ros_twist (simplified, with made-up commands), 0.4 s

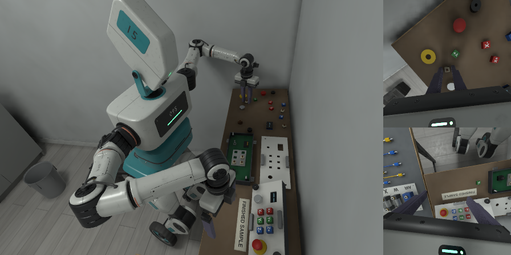R 466 -230 170, 0 0 -100, 0 100 0, 128. L 234 543 21, 0 0 -100, 99 -12 0, 28. Base. Camera 664 -516 868, -48 57 -67, 84 53 -16

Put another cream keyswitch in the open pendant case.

right_twist: {linear: {x: 0.000, y: 0.000, z: 0.000}, angular: {x: 0.00, y: 0.00, z: 0.00}}
right_gripper: {position: 0.128}
left_twist: {linear: {x: 0.000, y: 0.000, z: -0.002}, angular: {x: 0.00, y: 0.00, z: 0.00}}
left_gripper: {position: 0.008}
cmd_vel: {linear: {x: 0.000, y: 0.000}, angular: {z: 0.000}}
